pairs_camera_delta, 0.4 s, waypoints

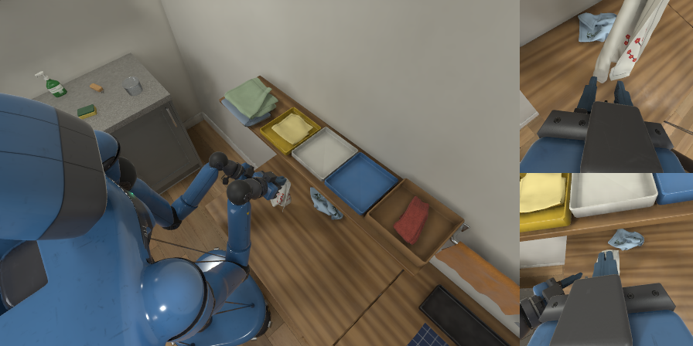R 78 29 929, 62 -13 77, 67 59 -45, 2. L 9 56 1102, 76 45 46, -20 84 -50, 35. Base. Camera 1138, -9 -54 -84

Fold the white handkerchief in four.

R: position x=-1 y=-9 z=-14 rotation rx=+0.6 ry=+0.4 rz=-0.3 grip=-2 | L: position x=-16 y=+6 z=+16 rotation rx=-0.3 ry=+1.4 rz=+0.3 | base forward=+0 left=+0 turn_left=+0.0
